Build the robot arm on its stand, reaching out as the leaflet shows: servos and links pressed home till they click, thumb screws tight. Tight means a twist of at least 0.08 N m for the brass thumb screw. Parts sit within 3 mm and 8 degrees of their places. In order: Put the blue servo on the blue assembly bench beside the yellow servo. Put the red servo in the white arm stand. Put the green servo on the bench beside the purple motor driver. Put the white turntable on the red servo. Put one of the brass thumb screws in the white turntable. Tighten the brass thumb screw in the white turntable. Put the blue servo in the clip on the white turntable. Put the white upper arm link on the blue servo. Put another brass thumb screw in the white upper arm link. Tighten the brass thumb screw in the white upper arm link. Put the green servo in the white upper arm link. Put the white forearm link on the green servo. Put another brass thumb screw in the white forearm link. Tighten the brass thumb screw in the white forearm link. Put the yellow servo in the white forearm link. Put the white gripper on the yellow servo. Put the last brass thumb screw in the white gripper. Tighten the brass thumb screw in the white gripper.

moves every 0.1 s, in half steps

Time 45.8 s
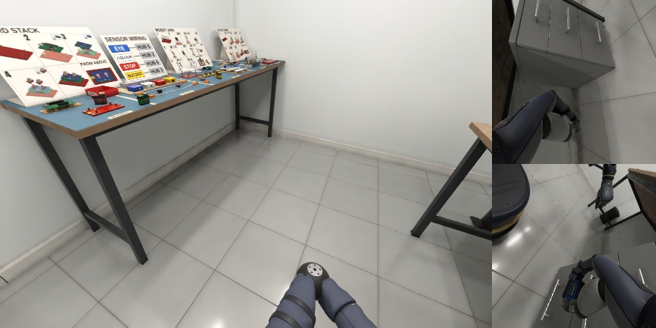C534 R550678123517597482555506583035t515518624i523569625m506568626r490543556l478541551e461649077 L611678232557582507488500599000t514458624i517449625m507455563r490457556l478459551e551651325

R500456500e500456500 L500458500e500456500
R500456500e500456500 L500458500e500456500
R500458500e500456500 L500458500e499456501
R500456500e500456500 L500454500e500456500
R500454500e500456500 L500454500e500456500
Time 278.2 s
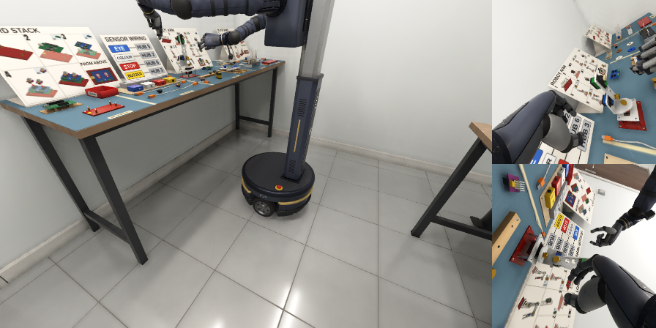C534 R435530621441539571420480444030t515524625i524568625m506570626r490541566l478539560e517496671 L380512587497597526511526404019t515477624i515429626m506457574r490460566l479461560e440484499

R546522547450536490500r500500501
R548522549450536490500e538526524
R549522550448538488500e541522523 L501500501
R548522551448538488500e547522526
R548524551450536490500e551520527
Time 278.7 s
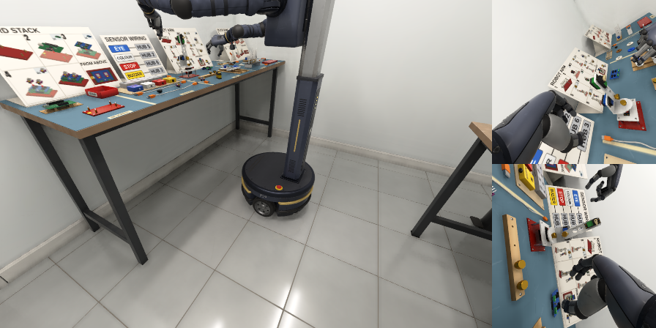C534 R448538634468573560405472484046t515516625i524577625m506577625r490540566l478539560e528504678 L381512587497597526511526404019t515477624i515429626m506457574r490460566l479461560e440484499

R548524549450536490500
R548524549450536487500
R546526550450536487500
R546528550450536490500
R545530549453534490500
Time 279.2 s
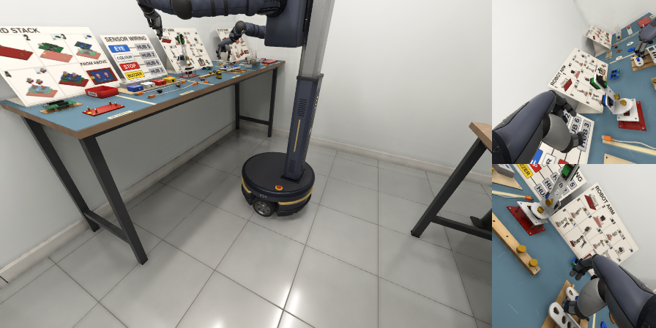C534 R463547647494598520406488532046t515516625i524577625m506577625r490540566l478539560e546509686 L381512587497597526511526404019t515477624i515429626m506457574r490460566l479461560e440484499

R542532543458530489500e562498521
R528538531471522493500
R515540516484512497500 L500500500
R507526507
R503508503499502499500
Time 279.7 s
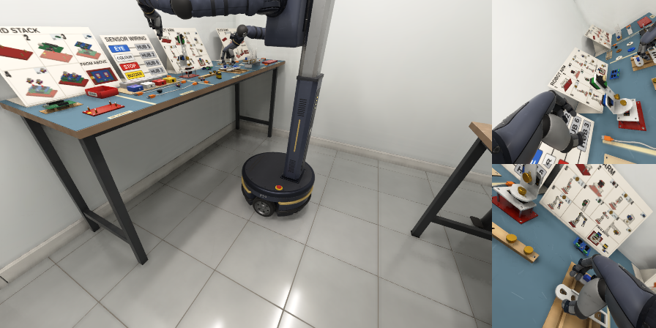C534 R469555653500600501411500547046t515516625i524577625m506577625r490540566l478539560e557510689 L381512587497597526511526404019t515477624i515429626m506457574r490460566l479461560e440484499

hold
hold
R500512500
R500524500500500503500t500503500
R501530501t501507499i500498500m500498499r500500499l501500499
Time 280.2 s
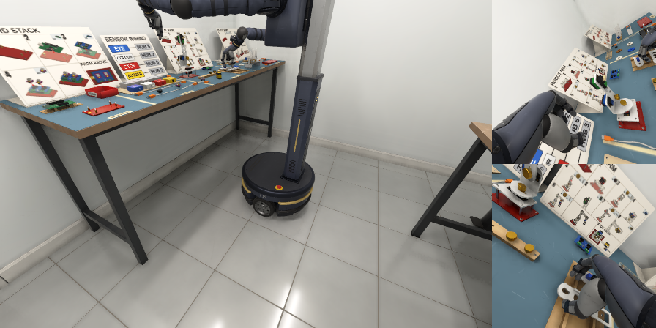C534 R469558653500600500412500547045t515516625i524577625m506577625r490540566l478539560e558511688 L381512587497597526511526404019t515477624i515429626m506457574r490460566l479461560e440484499

R502530504t500502500m500498500l501500500
R500526503
R500520500
R500512500t500499500
hold
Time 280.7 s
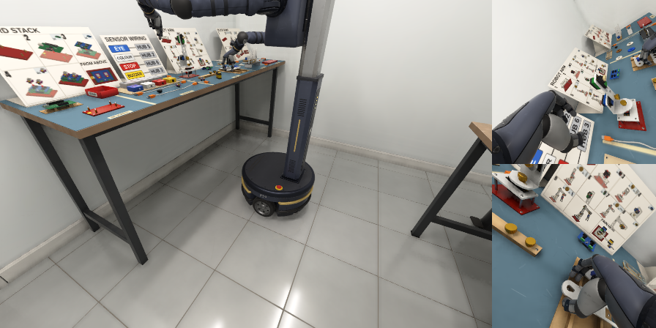C534 R469564653499600500412499547041t515519625i524575625m506575625r490540566l479539559e559514687 L381512587497597526511526404019t515477624i515429626m506457574r490460566l479461560e440484499

R500500500
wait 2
Rt500505500i500495500m500495500
hold
Rt500505500i500495500m500495500
Rt500504500i500495500m500495500
Rt500504500i500495500m500495500
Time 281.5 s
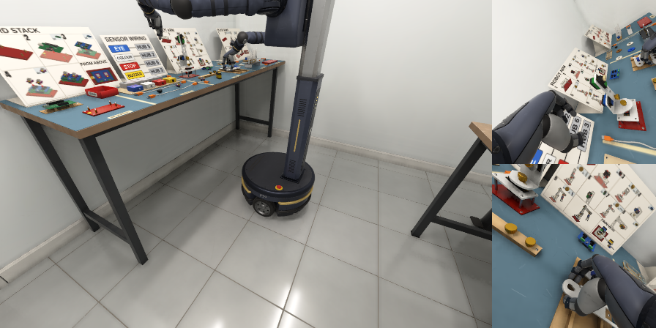C534 R469564653499600500412499547030t515524625i524569625m506569625r490540566l479539559e559514687 L381512587497597526511526404019t515477624i515429626m506457574r490460566l479461560e440484499

Rt500504500i500495500m500495500
Rt500503499i500499499m500499499
Rt501509498i499497499m500497499r500500499l500500499
Rt501515496i499495498m500495497r500500497l500500497
Rt501516496i499493499m500493498
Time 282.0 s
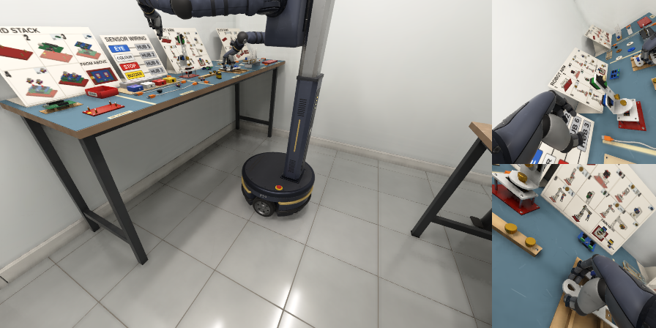C534 R469564653499600500412499547026t515526624i524568625m506567625r490540564l479539558e559514687 L381512587497597526511526404019t515477624i515429626m506457574r490460566l479461560e440484499

Ri499492498m500492497r500500497
Rt501515496r500500497l501501498
Ri499492498l501501498
Rr500500497l501501498
Rr500501497l500500498
hold
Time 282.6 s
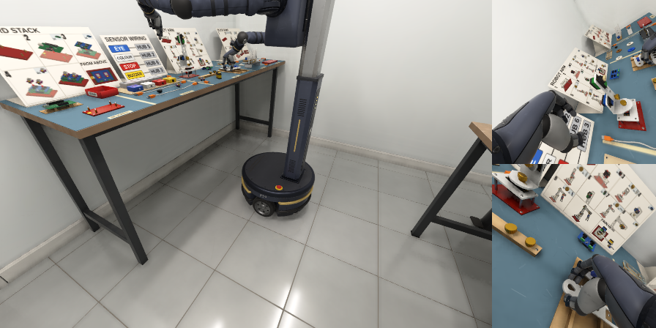C534 R469564653499600500412499547026t515526624i524567625m506567625r490540560l479540554e559514687 L381512587497597526511526404019t515477624i515429626m506457574r490460566l479461560e440484499

Rr500501497l500500498
R500490500
R503472500
R498454496502500504500r500501499l500501499
R489440488505500510500e485482505
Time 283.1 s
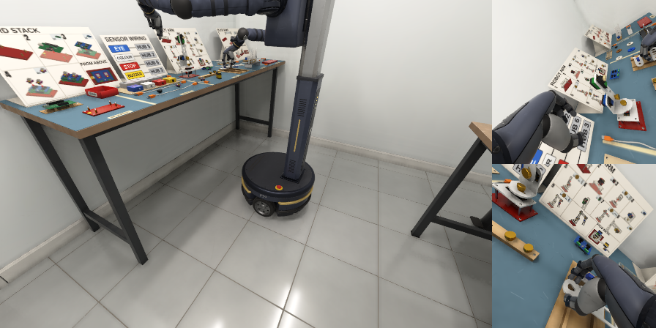C534 R469557653497600501412497547026t515526624i524567625m506567625r490542557l478541552e559512688 L381512587497597526511526404019t515477624i515429626m506457574r490460566l479461560e440484499

R477438474512498519500e472488499
R461444459521498533500r499501499l500501499
R449452449526498540500
R445458442528498544500
R445458439529496545500
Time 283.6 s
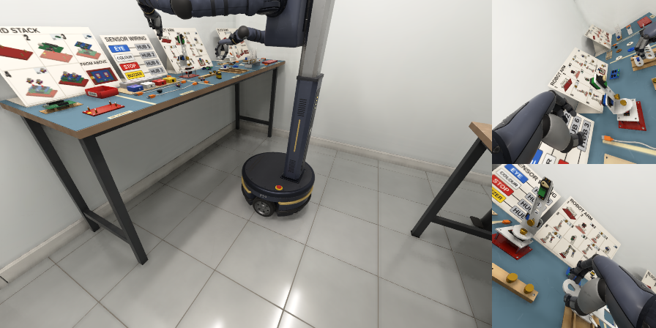C534 R455542641463590522419458540026t515526624i524567625m506567625r490543556l478542551e548516683 L381512587497597526511526404019t515477624i515429626m506457574r490460566l479461560e440484499

R447458439529496545500e444528458
R447460439528498547500e444522455
R445462439529498548500e445522450
R442464439531496547500e445518448
R439464442529496545500e445512448
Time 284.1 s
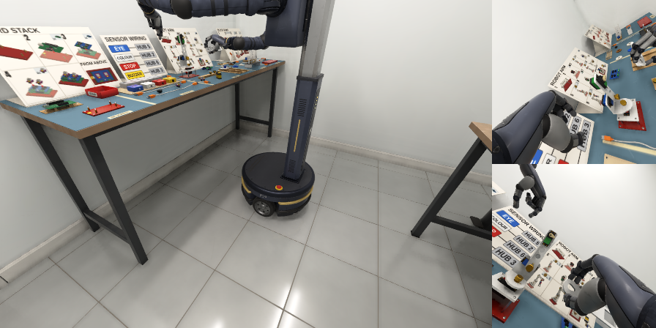C534 R440531626432561540442421523026t515526624i524567625m506567625r490543556l478542551e532522669 L381512587496597526511526404019t515477624i515429626m506457574r490460566l479461560e440484499

R439462442528496547500e445506445
R443460441528496547500e445500442
R445462445528496544500e446496443
R445466450526496540500e449492443
R446472462521498533500e455488446
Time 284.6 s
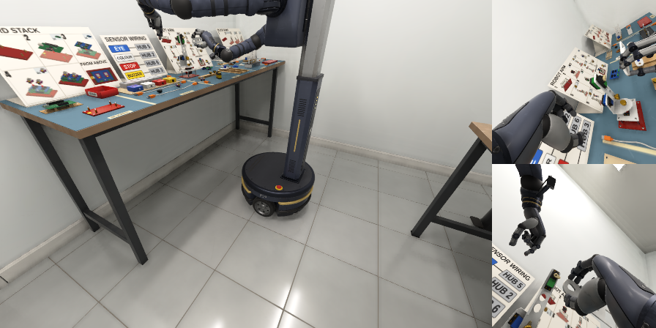C534 R423519611414516548480402497026t515526624i524567625m506567625r490543556l478542551e517522653 L381512587496597526511526404019t515477624i515429626m506457574r490460566l479461560e440484499

R447478479517498526500
R456486492509498517500
R470494503
R485500508501500501500
R492500506
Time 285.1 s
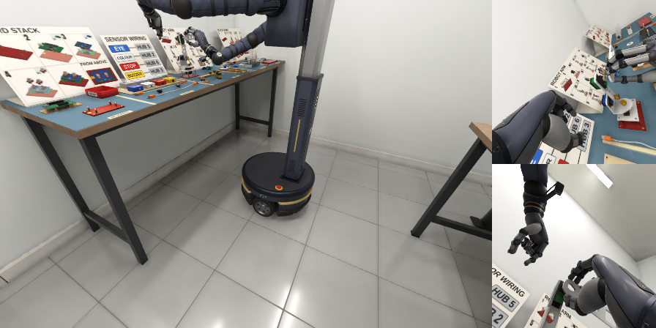C534 R412516609412500548494401489026t515526624i524567625m506567625r490543556l478542551e510520645 L381512587497597526511526404019t515477624i515429626m506457574r490460566l479461560e440484499

hold
R499500501
hold
hold
hold
R493498502503500497500
